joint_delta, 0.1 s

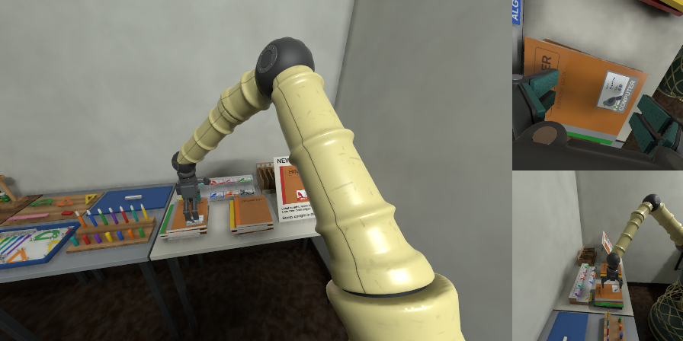R joints 134 10 23 93 -31 -49 139, 798 -107 85, -1 1 -100, -95 30 1, 112. Torso joints 490. Base. Head -29 28. Camera 130 -45 607, 77 -43 -47, -48 -88 0

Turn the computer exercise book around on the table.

R483497496491494512500500 B500500500
